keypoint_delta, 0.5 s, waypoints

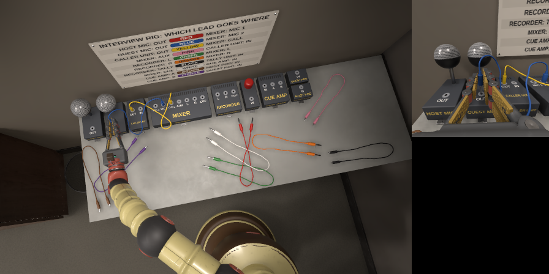R -407 1188 311, -19 7 98, 98 0 19, 12. Base. Camera 1294, -1 98 21, 100 1 0

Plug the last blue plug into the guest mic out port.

R500512500512499503488499498 B500500500
